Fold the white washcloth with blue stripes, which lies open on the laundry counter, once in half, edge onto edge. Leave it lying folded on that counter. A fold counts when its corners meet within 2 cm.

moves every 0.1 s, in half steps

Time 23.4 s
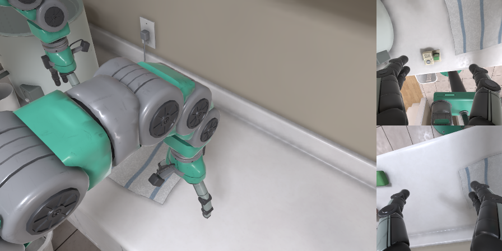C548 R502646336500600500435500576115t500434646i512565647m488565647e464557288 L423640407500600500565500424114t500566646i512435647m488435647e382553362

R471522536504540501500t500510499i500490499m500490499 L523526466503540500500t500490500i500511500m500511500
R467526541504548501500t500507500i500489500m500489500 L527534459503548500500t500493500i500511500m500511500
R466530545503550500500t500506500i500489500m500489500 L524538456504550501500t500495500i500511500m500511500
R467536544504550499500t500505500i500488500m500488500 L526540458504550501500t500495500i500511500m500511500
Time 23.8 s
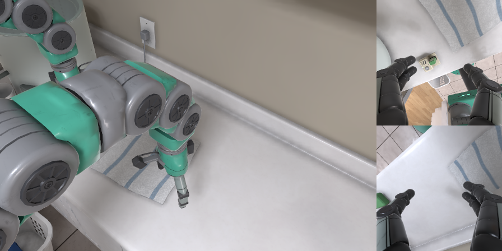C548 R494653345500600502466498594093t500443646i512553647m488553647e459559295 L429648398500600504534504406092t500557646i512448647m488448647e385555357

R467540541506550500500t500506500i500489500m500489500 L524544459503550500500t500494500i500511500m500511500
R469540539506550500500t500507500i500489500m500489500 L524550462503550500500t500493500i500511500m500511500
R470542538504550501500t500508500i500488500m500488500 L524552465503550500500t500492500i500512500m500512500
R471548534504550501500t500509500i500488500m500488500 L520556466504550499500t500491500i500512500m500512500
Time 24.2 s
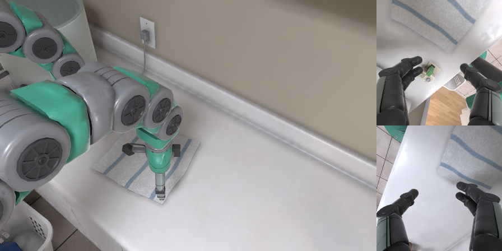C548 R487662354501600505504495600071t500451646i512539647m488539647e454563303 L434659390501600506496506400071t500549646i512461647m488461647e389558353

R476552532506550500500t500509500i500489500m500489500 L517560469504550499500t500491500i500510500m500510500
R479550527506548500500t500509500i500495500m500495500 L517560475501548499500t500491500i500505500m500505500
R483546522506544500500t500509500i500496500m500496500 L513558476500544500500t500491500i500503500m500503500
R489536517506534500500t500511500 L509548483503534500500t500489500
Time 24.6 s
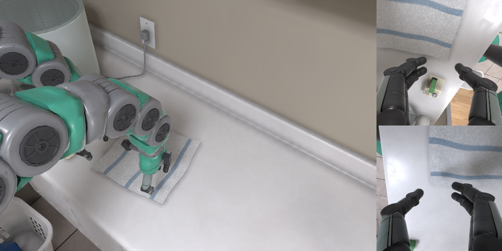C548 R483673359503600507538492592053t500462646i512532647m488532647e449569310 L437672385503600507462508408053t500538646i512468647m488468647e392564353

R491526508503524500500t500504499i500495499m500495499 L504532490503524500500t500496499i500505499m500505499
R496514504t500514497i500488497m500488497 L504518496501514499500t500487497i500513497m500513497
R499506501500504500500t500501500i500499500m500499500 Lt500498500i500501500m500501500
Rt500501501i500504501m500504501 Li500497501m500497501
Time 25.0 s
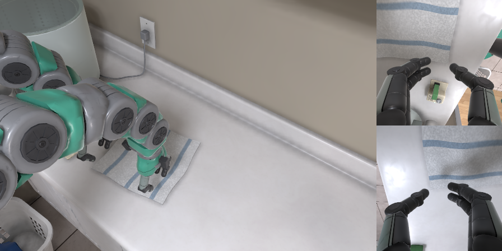C548 R482676360504600507545492589038t500470645i512525646m488525646e448571313 L438676384504600508454509412038t500530645i512475646m488475646e393566353

Rt500497501 Lt500503501
Lt500501500
R500514500i500501500m500501500 L499514499
R500534500 L501536499
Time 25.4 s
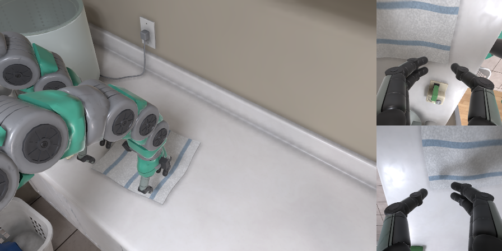C548 R482678360504600508545491589045t500468645i512530647m488530647e448572313 L438678384504600508454509411044t500532645i512470647m488470647e394566353

R500548500 L503550497
R499552499 L503552497
R500548500 L504546499
R501540501 L503538500
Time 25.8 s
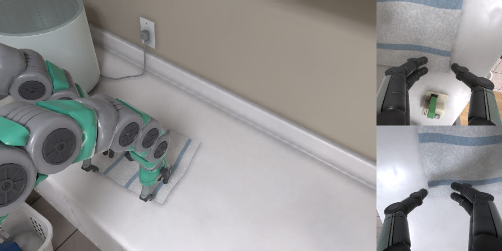C548 R482689360504600507545492589045t500468645i512530647m488530647e450577316 L439689383503600508454508411044t500532645i512470647m488470647e399573355

R500532500 L501530501
R500524500 L500522500
R500516500 L499516499
R500512500 L499512499
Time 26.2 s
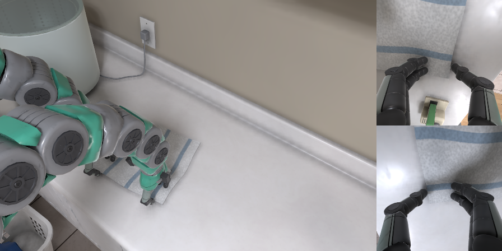C548 R482693360504600507545492589045t500469645i512530647m488530647e452581318 L439693383504600508455509411044t500532645i512470647m488470647e401576357

L500508500
R500506500
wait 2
Rt500502501i500496500m500496500 Lt500498501i500504500m500504500
Rt500504501i500495500m500495500 Lt500496501i500506500m500506500
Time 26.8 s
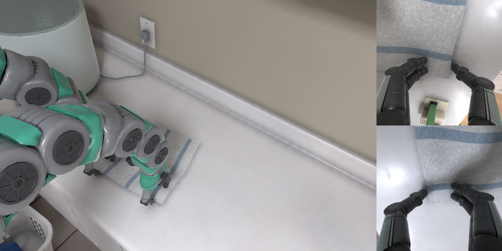C548 R482693360504600507545492589044t500469645i512530647m488530647e452581318 L439693383504600507454508411044t500532645i512470647m488470647e401576357

Ri500495500m500495500
Rt500505500i500495500m500495500 Lt500495500i500506500m500506500
Rt500505500i500495500m500495500 Lt500494500i500506500m500506500
Rt500505500i500495500m500495500 Li500506500m500506500
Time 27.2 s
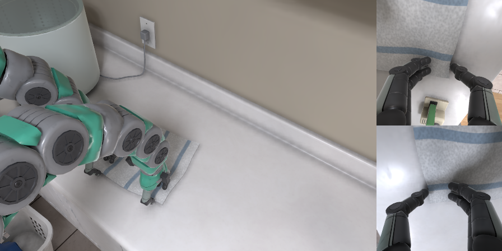C548 R482693360504600507545492589036t500471646i512524647m488524647e452581318 L439693383504600507454508411035t500529646i512477647m488477647e401576357

Rt500505500i500494500m500495500 Lt500494500i500506500m500506500
Rt500505500i500494500m500495500 Lt500494500i500506500m500506500
Rt500505500i500494500m500495500 Li500506500m500506500
Rt500505500i500494500m500495500 Lt500495500i500506500m500506500
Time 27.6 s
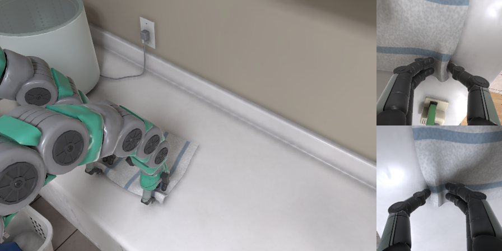C548 R482693360504600507545492589026t500475646i512518647m488519647e452581318 L439693383504600508455509411022t500523646i512483647m488484647e401576357

Rt500505500i500494500m500495500 Lt500495500i500506500m500506500
Rt500505500i500494500m500495500 Lt500495500i500506500m500506500
Rt500505500i500494500m500495500 Lt500495500i500506500m500506500
Rt500505500i500494500m500495500 Lt500495500i500506500m500506500
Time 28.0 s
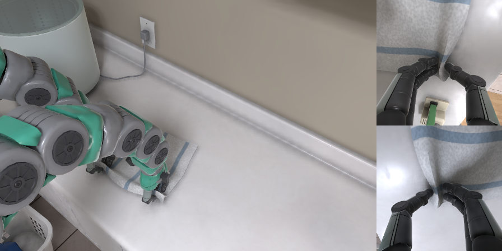C548 R482693360504600508545491589016t500481645i512513647m488514647e452581318 L439693384504600508455509411011t500518646i512489647m488490647e401576357

Rt500505500i500494500m500495500 Lt500495500i500506500m500506500
Rt500505500i500494499m500495500 Lt500495500i500506500m500506500
Rt500505500i500494499m500495500 Lt500494499i500506499m500507499
Rt500505500i500494500m500495500 Lt500493499i500507499m500502499
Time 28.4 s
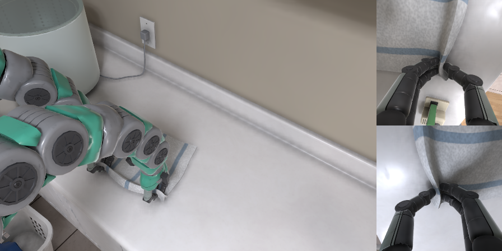C548 R482693361504600508545491589006t500486646i512508647m488509647e452581318 L439693384504600508455509411004t500515647i512494648m488494648e401576357

Rt500506500m500495500 Lt500495498i500504498m500505498
Ri500497500m500494500 Lt500490496i500508497m500509497
Rt500506498i500495498m500495499 Lt500485493i500512494m500513494
Rt500512495i500490496m500491496 Lt500484493m500514494
Rt500517492i500486494m500487494 Lm500513494
Rt500517492 Li500512495
R499504499 L496504499
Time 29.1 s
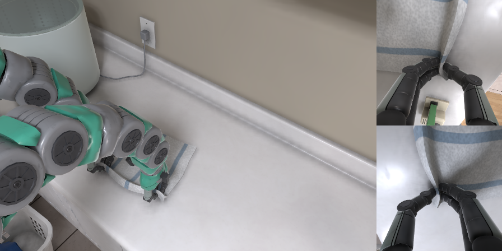C548 R482693361504600508545491589003t500487647i512506647m488507647e452581318 L439693384504600508455509411002t500514646i512495647m488495647e401576357

R500492500 L497490500
R503476503 L501474504
R507460513 L506460511
R511452523 L511452523
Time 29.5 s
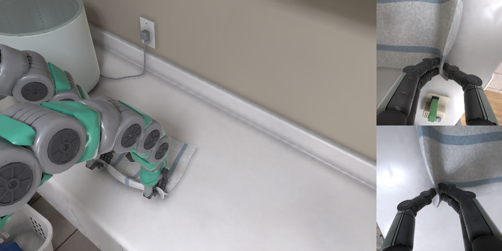C548 R483688362504600508545491589002t500487647i512505647m488507647e451578317 L439688385504600508455509411001t500514646i512496647m488495647e399573356

R517452531 L519452534
R522458540 L521460541
R524466547 L524468547
R525478551 L525476548
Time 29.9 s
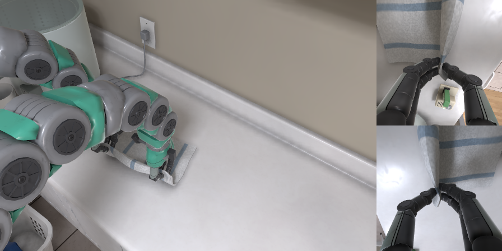C548 R487679370504600507545492589002t500487647i512505647m488507647e454577320 L444679393504600508454509411001t500514646i512496647m488496647e399570361

R525488548 L525488548
R522496540 L521492541
R511496523 L510498521
L504500507
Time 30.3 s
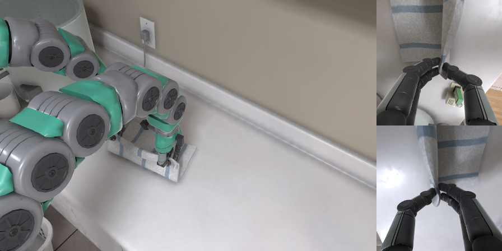C548 R492677378504600507545492589002t500487647i512505647m488507647e458580325 L448677401504600507455508411000t500513646i512496647m488496647e402572366

hold
hold
hold
hold
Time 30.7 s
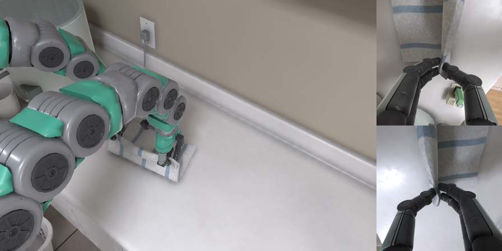C548 R492677379504600507545492589002t500487646i512505647m488507647e458580325 L448677402504600508454509411000t500513646i512496647m488496647e402572366

hold
hold
hold
hold
hold
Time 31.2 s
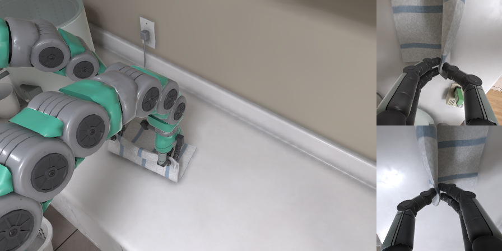C548 R492677379504600507545491589002t500487646i512505647m488507647e458580325 L448677402504600508454509411000t500513646i512496647m488496647e402572366

hold
hold
hold
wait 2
R507502516 L508500514
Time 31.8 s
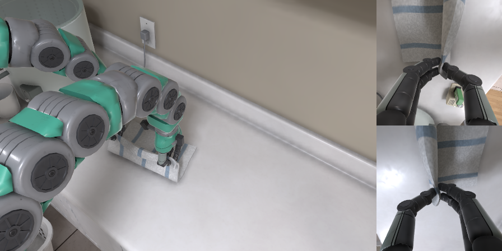C548 R492677379504600507545491589001t500487646i512505647m488507647e458580325 L448677402504600508454509411000t500513646i512496647m488496647e402572366

R515504530 L515504530
R521510538503500500500 L518510538
R521514541 L518516538501498499500
R519520540501498499500 L517520537
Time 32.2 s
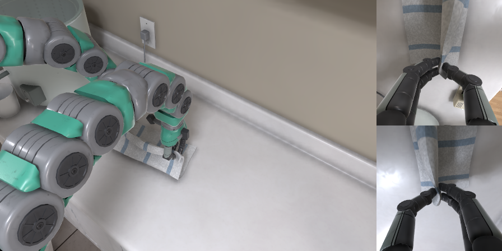C548 R496678387504600508545491589001t500487646i512505647m488507647e463586330 L452679409504600508455509411000t500513646i512496647m488496647e406576371

R518526536501498499500 L517524537
R515526530 L514528531
R512526527 L510528524
R510530518 L508524517
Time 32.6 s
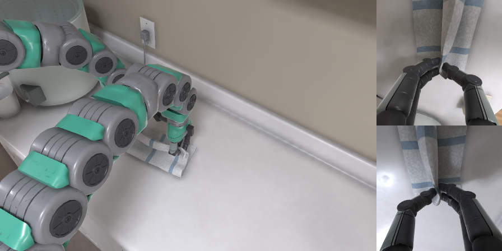C548 R499684393504600508545491589001t500487646i512505647m488507647e467594336 L455685416504600508455509411000t500513646i512496647m488496647e409582377

R507524513 L506522511
R504510507 L503514506503500500500
hold
R500500500501498499500 L501500501501500499500
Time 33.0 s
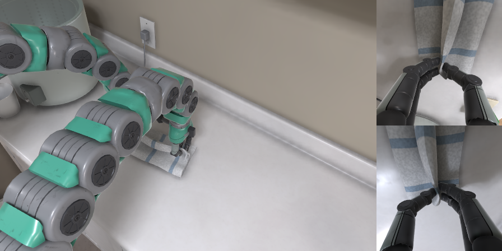C548 R500687395504600509545490589001t500487646i512505647m488507647e468597337 L456688418504599509455510411000t500513646i512496647m488496647e411584378

hold
hold
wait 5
R500502500t500512494i500492496m500492496 L500502500t500489495i500507496m500507496
R501504501t500500498i500506499m500504499 L500504500t500500498i500493499m500494499
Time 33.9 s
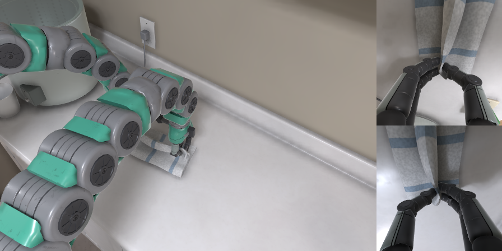C548 R500688395505599509544490589001t500487646i512505647m488507647e468596337 L456688418505599509455510411000t500513646i512496647m488496647e411584378

R503504503503500500500t500487499i500519499m500517499 L501504504t500512500i500480500m500480500
R504502507t500484500i500522500m500520500 L503502509501500499500t500516500i500477500m500478500
R506500511504500499500t500484500i500519500m500518500 L507500513506500497500t500516500i500480500m500480500
R508498520506500497500t500492500i500510500m500509500 L510498518507500496500t500508500i500490500m500490500
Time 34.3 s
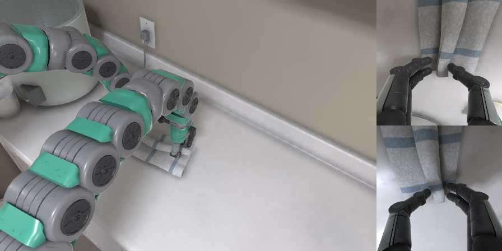C548 R501688397505599511544488589034t500473646i512524647m488525647e468597337 L457688420506599511456513411034t500527645i512475647m488476647e411585378

R514498528509500494500 L512498527507500496500
R518498536511500494500 L517498534510500496500
R521496541513500493500 L519496540513500493500
R522496545513500493500 L522496545514500492500
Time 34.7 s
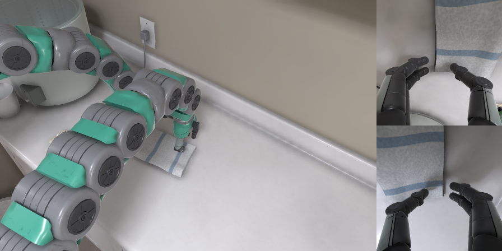C548 R505687404509598518543480588040t500470645i512528646m488528646e469600339 L460688427509598518456520412040t500530645i512472647m488472647e412587380

R522498545513500493500 L524494547513500493500
R522496543513500493500 L524492544511500494500
R519484537510500496500 L518484536510500496500
R514470526509500497500 L511472523507500496500
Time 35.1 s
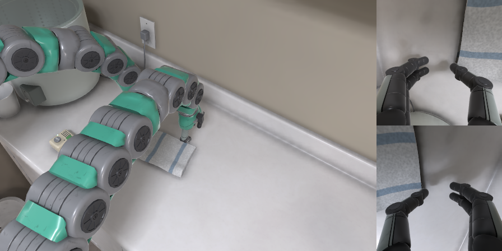C548 R509685414513596526542471586040t500470645i512528646m488528646e472604341 L465685437513596526457529414040t500530645i512472647m488472647e414589382

R504454510 L506452509
R494434494 L497432494
R485424470499500501500 L486422472500500500500
R475422449496500501500 L475422449497500503500
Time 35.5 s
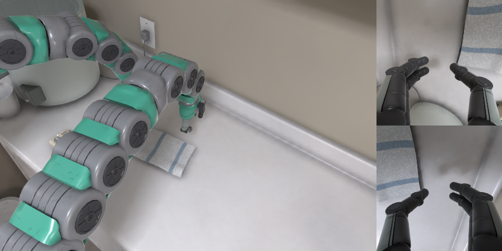C548 R509672413513595528542469585040t500470645i512528646m488528646e470596338 L464672435514595527458531415040t500530645i512472647m488472647e410581378

R467428435494500503500 L468432433494500503500
R463442428493500504500 L464442429493500504500
R464458432 L465458433e464456460
R471472445494500503500 L471474445
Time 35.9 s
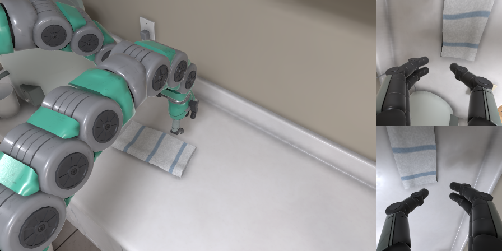C548 R501659398512596526542472586040t500470645i512528646m488528646e461579327 L457659420513596525457528414040t500530645i512472647m488472647e402568367

R483488466 L483488466497500503500
hold
hold
hold
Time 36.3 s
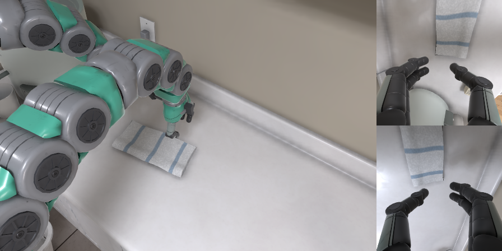C548 R499657394511596524543474587040t500470645i512528646m488528646e459576324 L455657416512596524457527414040t500530645i512472647m488472647e400566364

hold
hold
hold
hold
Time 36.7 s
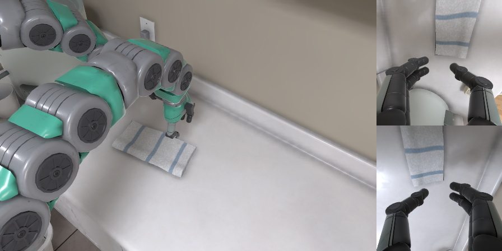C548 R499658394511597523543474587040t500470645i512528646m488528646e460576324 L455658416512596524457526414040t500530645i512472647m488472647e400566365

hold
hold
hold
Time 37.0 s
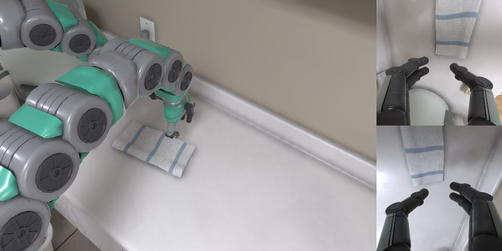C548 R499658394511597523543474587040t500470645i512528646m488528646e460576324 L455658416512596524457526414040t500530645i512472647m488472647e400566365

hold
hold
hold
hold
R500500500
done
